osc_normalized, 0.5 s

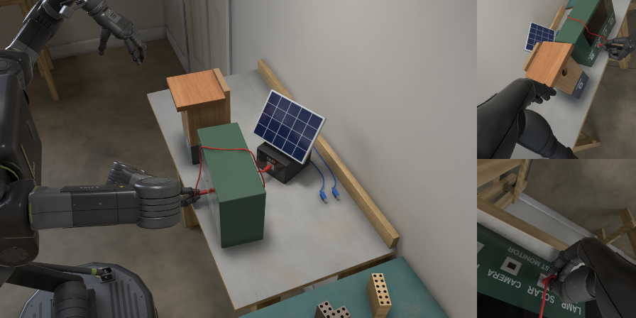R 458 -37 49, 100 -3 -5, -5 10 -99, 0, tips 15 41 124, 24 54 125, 6 49 122, -10 41 63, -21 39 57. L 329 294 330, -6 8 -100, -86 51 9, 96, tips 15 12 123, 21 -106 124, 4 -106 125, -13 -107 122, -28 -104 102. Base. Camera 336 -896 1049, 20 68 -71, 96 -28 0

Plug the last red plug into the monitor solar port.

[-0.029, 0.002, 0.002, 0.000, 0.000, 0.000, 1.00, 0.000, 0.000, 0.000, 0.000, 0.000, 0.000, 0.000, 0.000, 0.000, 0.000, 0.000, 0.000, 0.000, 0.000, 0.000, 0.004, 0.000, 0.000, 0.000, 0.000, 0.000, -1.00, 0.000, 0.000, 0.000, 0.000, 0.000, 0.000, 0.000, 0.000, 0.000, 0.000, 0.000, 0.000, 0.000, 0.000, 0.000, 0.000, 0.000, 0.000]
